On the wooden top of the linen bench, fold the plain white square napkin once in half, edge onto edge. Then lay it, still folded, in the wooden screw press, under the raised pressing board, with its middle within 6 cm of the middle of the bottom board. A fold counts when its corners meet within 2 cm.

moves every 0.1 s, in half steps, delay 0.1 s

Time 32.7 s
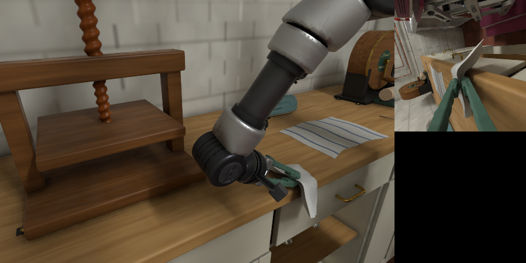C523 R557593379571550549459587472002e566490347

hold
hold
R497500524
R490500546500498500500
R488500559500496500500
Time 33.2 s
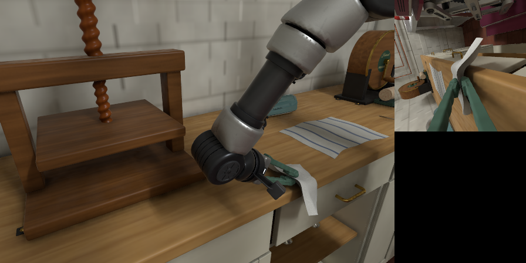C523 R556593382571550549459587472002e566491347

R486500560500494500500
R486500560500492500500
R483500563500490500500
R480500562501486502500
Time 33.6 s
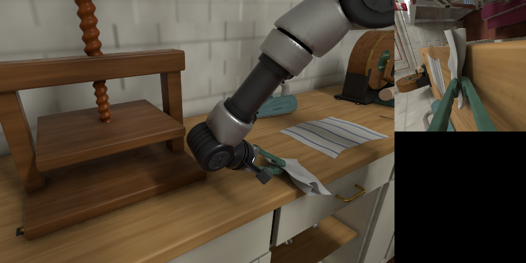C523 R552593396569550553461587469002e566494354

R477500555501482502500
R470500526500480500500
R462500496500480500500
R462500478500480503500
